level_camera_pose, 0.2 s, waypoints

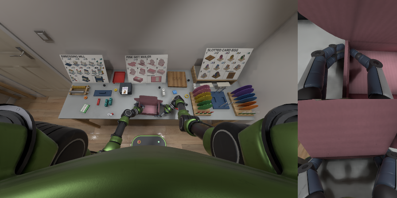R 72 930 324, -87 48 7, 7 -3 100, 103, tips 0 -59 145, 12 61 145, -12 61 147. L -91 925 378, 7 70 71, 99 2 -12, 10, tips 0 13 144, 12 -15 145, -12 -13 145. Base. Head 0 64. Camera 951, 0 90 43, 100 0 0
R518733331413548507507497600103t500500500i500500500m500500500 L477731344507570571599502488010t500500500i500500500m500500500 B500500500 E500500

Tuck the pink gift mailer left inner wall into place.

R518733331413548506505497600088t500513502i500488502m500481502 L477731344505568573600502491000t500492497i500506498m500507498
